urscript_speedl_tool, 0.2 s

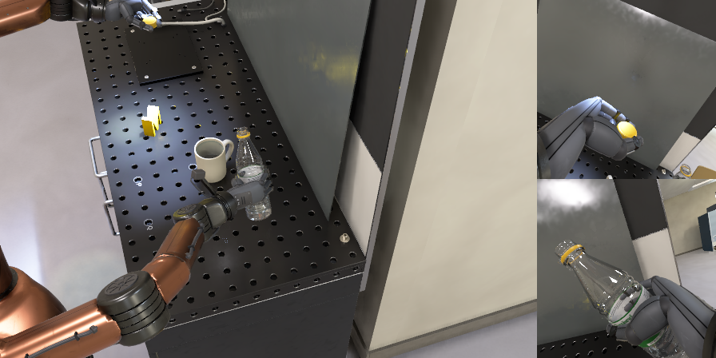R -37 1068 958, 11 31 94, 99 -14 -7, 32, tips 12 11 103, 21 59 105, 2 53 106, -10 60 102. L -255 821 1179, 75 28 -60, -62 0 -78, 9, tips 13 -22 103, 14 -46 104, 5 -39 51, -8 -37 46. Camera 1260, 0 75 66, 100 0 0

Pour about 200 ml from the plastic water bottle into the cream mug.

speedl(in_tool([0.048, 0.073, -0.046, 0.14, 0.71, 0.35]), a=5) # right
rq_move(201) # right
set_thumb([0.000, 0.000, 0.000]) # right
set_index([0.000, 0.000, 0.000]) # right
set_middle([0.000, 0.000, 0.000]) # right
set_ring([0.000, 0.000, 0.000]) # right
speedl(in_tool([0.004, -0.033, -0.043, 0.04, -0.01, -0.02]), a=5) # left
rq_move(254) # left
set_thumb([0.000, 0.000, 0.000]) # left
set_index([0.000, 0.000, 0.000]) # left
set_middle([0.000, 0.000, 0.000]) # left
set_ring([0.000, 0.000, 0.000]) # left
